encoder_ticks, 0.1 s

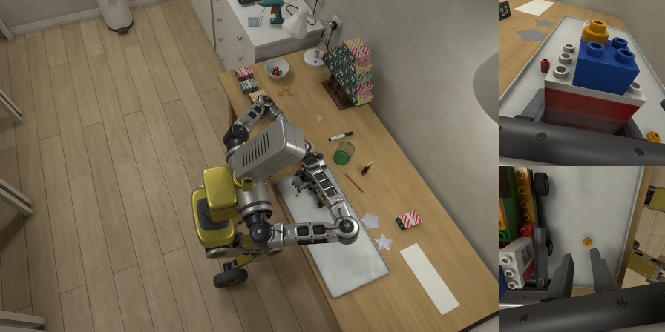R joints 104 18 -94 119 -78 84 -15, 300 -7 81, 0 0 -100, -91 -42 0, 23. L joints 63 50 -86 114 122 -19 122, 401 -10 41, 14 -94 -31, -99 -15 0, 64. Torso joints 230. Base. Camera -115 -569 1454, 14 46 -88, 97 -24 2
3234,2250,983,3399,1166,3005,1879,23,2766,2614,1074,3347,3435,1835,3434,64,230,0,0,2048

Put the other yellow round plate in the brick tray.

3277,2241,1023,3307,1229,3057,1892,23,2763,2614,1076,3347,3436,1834,3431,53,230,0,0,2048
